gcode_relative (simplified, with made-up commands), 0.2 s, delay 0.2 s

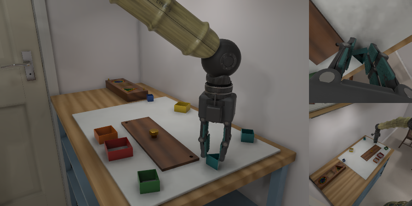R 494 -875 49, 0 0 -100, 10 -100 0, 32. Base. Camera -43 -1012 358, 82 48 -32, 50 -87 -2

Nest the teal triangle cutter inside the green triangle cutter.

G91 G1 X0.9 Y-0.9 Z19.4 A0.0 B0.0 C0.0 S27.3
